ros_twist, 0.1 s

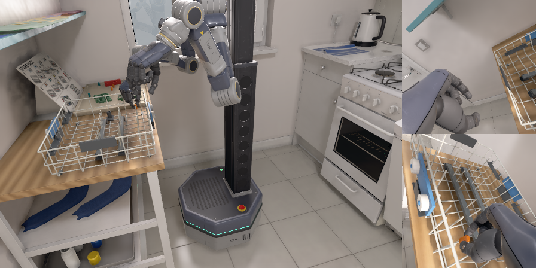R 396 29 900, 0 0 -100, 71 70 0, 1, tips 15 35 124, 16 58 126, 6 45 65, -10 42 57, -22 41 53. L 344 421 1097, 17 0 -98, -95 -26 -17, 17, tips 15 -24 124, 15 -69 125, 6 -43 75, -10 -41 66, -21 -40 59. Base. Camera 339 1112 1328, -19 -85 -50, -97 25 -6

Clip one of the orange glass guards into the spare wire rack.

right_twist: {linear: {x: -0.005, y: -0.001, z: -0.011}, angular: {x: 0.00, y: 0.00, z: 0.00}}
right_gripper: {position: 0.000}
right_thumb: {thumb_x: 0.000, thumb_y: 0.000, thumb_z: 0.000}
right_index: {index_x: 0.000, index_y: 0.000, index_z: 0.000}
right_middle: {middle_x: 0.000, middle_y: 0.000, middle_z: 0.000}
right_ring: {ring_x: 0.000, ring_y: 0.000, ring_z: 0.000}
right_little: {little_x: 0.000, little_y: 0.000, little_z: 0.000}
left_twist: {linear: {x: 0.000, y: 0.000, z: 0.000}, angular: {x: 0.00, y: 0.00, z: 0.00}}
left_gripper: {position: 0.017}
left_thumb: {thumb_x: 0.000, thumb_y: 0.000, thumb_z: 0.000}
left_index: {index_x: 0.000, index_y: 0.000, index_z: 0.000}
left_middle: {middle_x: 0.000, middle_y: 0.000, middle_z: 0.000}
left_ring: {ring_x: 0.000, ring_y: 0.000, ring_z: 0.000}
left_little: {little_x: 0.000, little_y: 0.000, little_z: 0.000}
cmd_vel: {linear: {x: 0.000, y: 0.000}, angular: {z: 0.00}}
